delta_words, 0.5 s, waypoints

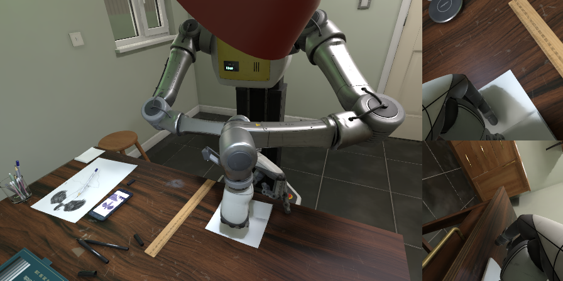R 120 509 489, -20 87 -46, 87 -5 -49, 71, tips 9 -9 133, 16 111 135, 7 47 80, -11 43 72. L 34 495 452, 24 79 56, 31 -61 73, 6, tips 16 -34 135, 17 -67 135, 7 -47 80, -11 -44 71. Camera 522, -4 50 86, 100 9 0

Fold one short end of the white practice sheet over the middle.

R up 15 tipaway 0 close 2t500501501i500502500m500500500r500500500 L left 12 up 24 near 23 tipaway 0 open 1t500500500i500500500m500500500r500500500
